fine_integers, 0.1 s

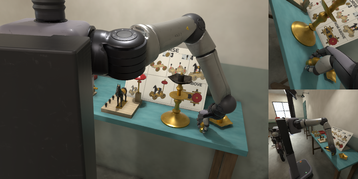R 358 -466 16, 0 0 -100, 98 21 0, 24, tips 13 21 104, 18 57 105, 3 58 106, -10 52 102. Base. Camera -431 -215 566, 90 5 -44, 7 -100 4
35796,-46641,1557,19765,24401,26,2362,1334,2107,10442,1799,5708,10511,306,5751,10570,-1045,5239,10162,0,0,0

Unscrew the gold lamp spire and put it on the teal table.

35743,-46695,2663,19800,24374,16,3914,1334,1107,10442,1798,6708,10511,306,6751,10570,-1045,6539,10262,-5,0,-4
